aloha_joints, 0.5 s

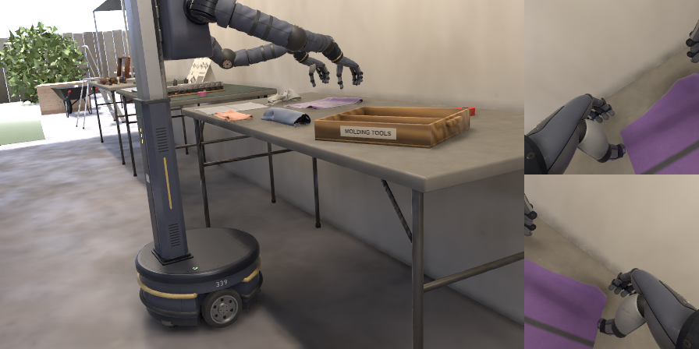R joints 63 20 -71 60 34 -50 50, 740 -117 889, 12 6 -99, 99 1 13, 57, tips 15 11 124, 21 82 126, 4 83 125, -12 83 122, -28 85 109. L joints 50 8 -38 60 14 -59 33, 738 102 890, 13 -7 -99, -99 -1 -13, 56, tips 15 -11 125, 21 -82 125, 4 -82 125, -13 -83 122, -28 -85 109. Torso joints 736. Base. Camera -622 -1959 1086, 43 87 -25, 89 -46 -8
[0.866, 0.146, -0.655, 1.054, 0.246, -1.022, 0.571, 0.59, 0.015, -0.011, 0.125, 0.021, -0.082, 0.125, 0.004, -0.082, 0.125, -0.013, -0.083, 0.122, -0.028, -0.085, 0.109, 1.106, 0.341, -1.234, 1.050, 0.595, -0.876, 0.868, 0.59, 0.015, 0.011, 0.124, 0.021, 0.082, 0.126, 0.004, 0.083, 0.125, -0.012, 0.083, 0.122, -0.028, 0.085, 0.109, 0.736, 0.000, 0.000, 0.000]

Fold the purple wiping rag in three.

[0.861, 0.153, -0.649, 1.086, 0.263, -1.065, 0.567, 0.60, 0.015, -0.011, 0.125, 0.021, -0.083, 0.125, 0.004, -0.083, 0.125, -0.013, -0.083, 0.122, -0.028, -0.086, 0.109, 1.107, 0.355, -1.227, 1.085, 0.620, -0.914, 0.864, 0.60, 0.015, 0.010, 0.124, 0.021, 0.083, 0.126, 0.004, 0.083, 0.125, -0.012, 0.083, 0.122, -0.028, 0.085, 0.109, 0.736, 0.000, 0.000, 0.000]
